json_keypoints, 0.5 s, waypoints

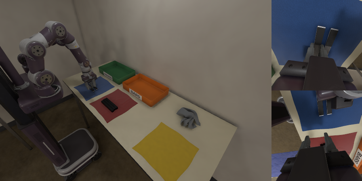R 348 -127 112, 0 0 -100, 100 1 0, 50. L 414 -4 17, 0 0 -100, -100 0 0, 21. Base. Camera 28 -1043 760, 53 58 -62, 72 -69 -3
{"right": {"points": [347.6, -127.0, 231.9, 312.6, -127.4, 111.8, 382.9, -126.7, 111.9]}, "left": {"points": [414.6, -4.3, 136.8, 393.8, -3.7, 16.8, 435.0, -3.8, 16.8]}, "base": [0.0, 0.0, 0.000]}

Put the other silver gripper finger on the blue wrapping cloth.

{"right": {"points": [347.6, -126.9, 231.9, 312.6, -127.3, 111.8, 382.9, -126.6, 111.9]}, "left": {"points": [415.0, -3.4, 137.0, 386.7, -2.8, 17.0, 442.9, -2.9, 16.9]}, "base": [0.1, 0.2, 0.000]}
